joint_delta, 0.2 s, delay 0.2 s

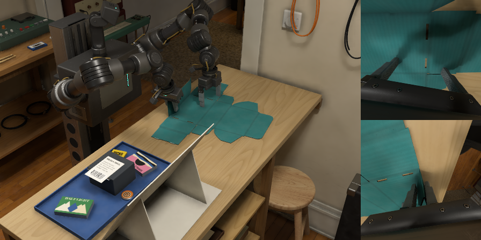R joints 129 14 -104 106 -51 34 -82, 448 7 885, -5 34 -94, -99 -13 0, 21. L joints 133 21 -119 100 -70 34 160, 527 185 865, 6 -1 -100, 9 100 0, 110. Torso joints 456. Base. Camera 1380 -1246 1879, -48 67 -56, 82 57 -1

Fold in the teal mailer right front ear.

R499498499497500501499521 L494501498504505494496500
